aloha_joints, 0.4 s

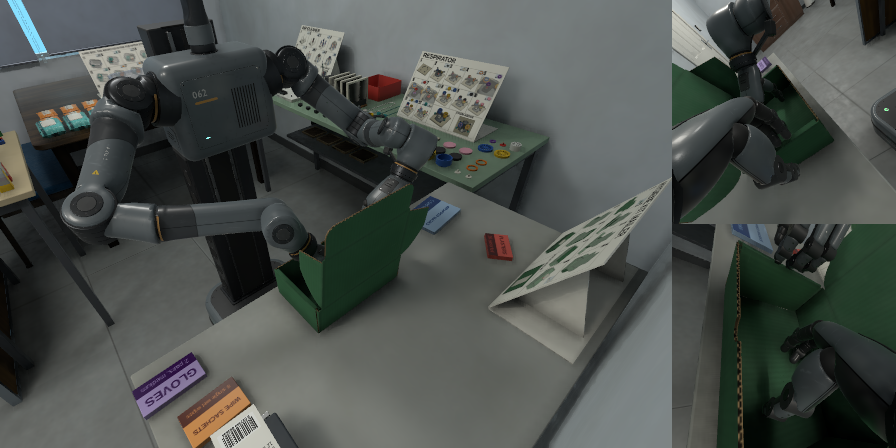R joints 50 47 -68 105 54 -50 15, 550 -23 821, -2 -6 -100, 57 82 -6, 71, tips 16 4 124, 28 95 124, 6 87 124, -16 89 121. L joints 29 38 -18 103 80 -91 -49, 534 149 898, 0 -2 -100, 0 100 -2, 36, tips 17 -21 124, 26 -74 125, 6 -73 125, -15 -73 121. Torso joints 639. Base. Camera 1012 -362 1458, -62 49 -62, 64 77 -4
[0.502, 0.660, -0.314, 1.805, 1.388, -1.585, -0.859, 0.37, 0.017, -0.021, 0.124, 0.026, -0.074, 0.125, 0.006, -0.073, 0.125, -0.015, -0.073, 0.121, 0.870, 0.812, -1.187, 1.835, 0.947, -0.869, 0.265, 0.74, 0.016, 0.004, 0.124, 0.028, 0.095, 0.124, 0.006, 0.087, 0.124, -0.016, 0.089, 0.121, 0.639, 0.000, 0.000, 0.000]

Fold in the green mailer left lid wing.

[0.530, 0.667, -0.309, 1.806, 1.399, -1.610, -0.832, 0.37, 0.016, -0.021, 0.124, 0.026, -0.073, 0.125, 0.006, -0.073, 0.125, -0.015, -0.073, 0.121, 0.877, 0.795, -1.203, 1.802, 0.970, -0.888, 0.254, 0.73, 0.016, 0.005, 0.124, 0.027, 0.087, 0.124, 0.006, 0.093, 0.126, -0.016, 0.089, 0.121, 0.638, 0.000, 0.000, 0.000]
